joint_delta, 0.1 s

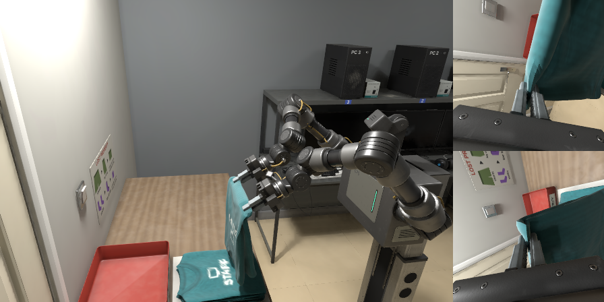R joints 132 11 -117 108 -66 -23 96, 648 -101 426, 84 -1 -54, -54 1 -84, 8. L joints 138 8 -126 108 -56 -21 -83, 649 100 424, 84 -1 -54, -54 1 -84, 8. Torso joints 752. Base. Camera 879 969 1025, -16 -91 -39, -99 16 2

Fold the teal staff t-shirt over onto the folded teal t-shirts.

R475500489439534485435498 L465506504440514486445497 B500500500
